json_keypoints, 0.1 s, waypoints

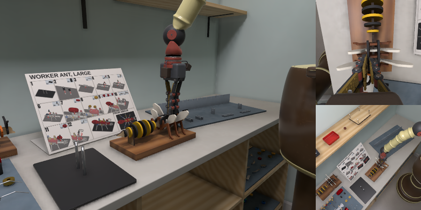R 349 481 120, -1 4 -100, 93 36 0, 5. Base. Camera -431 849 338, 90 -36 -23, -37 -93 0
{"arm": {"points": [350.7, 476.8, 240.1, 337.8, 476.8, 120.1, 361.0, 485.7, 120.2]}, "base": [0.0, 0.0, 0.000]}

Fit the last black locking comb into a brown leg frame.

{"arm": {"points": [351.1, 475.1, 236.2, 340.1, 477.9, 116.3, 358.7, 485.0, 116.5]}, "base": [0.3, -0.5, 0.000]}
